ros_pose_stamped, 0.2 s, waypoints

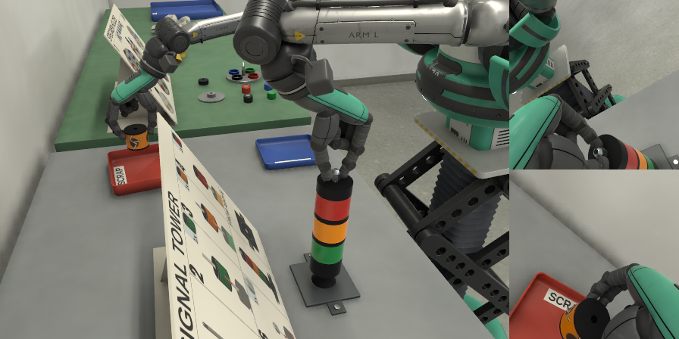R 751 -93 109, -1 -1 -100, 99 11 -1, 43, tips 15 18 124, 24 76 125, 6 76 126, -10 43 56, -22 42 51. L 433 299 216, 1 0 -100, 98 20 1, 2, tips 15 -34 125, 16 -58 126, 7 -45 63, -10 -43 56, -22 -42 51. Base. Camera 614 761 518, -12 -84 -53, -99 15 -1
right_pose: {position: {x: 0.7508, y: -0.0930, z: 0.1091}, orientation: {x: -0.668, y: -0.745, z: 0.006, w: 0.000}}
right_gripper: {position: 0.0430}
right_thumb: {thumb_x: 0.0153, thumb_y: 0.0176, thumb_z: 0.1241}
right_index: {index_x: 0.0238, index_y: 0.0758, index_z: 0.1252}
right_middle: {middle_x: 0.0063, middle_y: 0.0755, middle_z: 0.1256}
right_ring: {ring_x: -0.0099, ring_y: 0.0429, ring_z: 0.0559}
right_little: {little_x: -0.0220, little_y: 0.0420, little_z: 0.0511}
left_pose: {position: {x: 0.4328, y: 0.2994, z: 0.2165}, orientation: {x: 0.632, y: 0.775, z: 0.003, w: 0.002}}
left_gripper: {position: 0.0024}
left_thumb: {thumb_x: 0.0149, thumb_y: -0.0342, thumb_z: 0.1246}
left_index: {index_x: 0.0158, index_y: -0.0583, index_z: 0.1265}
left_middle: {middle_x: 0.0069, middle_y: -0.0449, middle_z: 0.0631}
left_ring: {ring_x: -0.0104, ring_y: -0.0433, ring_z: 0.0556}
left_little: {little_x: -0.0219, little_y: -0.0416, little_z: 0.0508}
base: {forward: 0.0000, left: 0.0000, turn_left: 0.000}

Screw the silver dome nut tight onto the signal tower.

right_pose: {position: {x: 0.7508, y: -0.0927, z: 0.1093}, orientation: {x: -0.668, y: -0.745, z: 0.006, w: 0.000}}
right_gripper: {position: 0.0280}
right_thumb: {thumb_x: 0.0162, thumb_y: 0.0318, thumb_z: 0.1217}
right_index: {index_x: 0.0229, index_y: 0.0681, index_z: 0.1242}
right_middle: {middle_x: 0.0062, middle_y: 0.0683, middle_z: 0.1240}
right_ring: {ring_x: -0.0100, ring_y: 0.0431, ring_z: 0.0557}
right_little: {little_x: -0.0216, little_y: 0.0420, little_z: 0.0512}
left_pose: {position: {x: 0.4329, y: 0.2995, z: 0.2170}, orientation: {x: 0.505, y: 0.863, z: 0.003, w: 0.002}}
left_gripper: {position: 0.0037}
left_thumb: {thumb_x: 0.0159, thumb_y: -0.0327, thumb_z: 0.1246}
left_index: {index_x: 0.0158, index_y: -0.0598, index_z: 0.1264}
left_middle: {middle_x: 0.0068, middle_y: -0.0444, middle_z: 0.0632}
left_ring: {ring_x: -0.0102, ring_y: -0.0428, ring_z: 0.0557}
left_little: {little_x: -0.0215, little_y: -0.0416, little_z: 0.0507}
base: {forward: 0.0001, left: 0.0000, turn_left: 0.000}
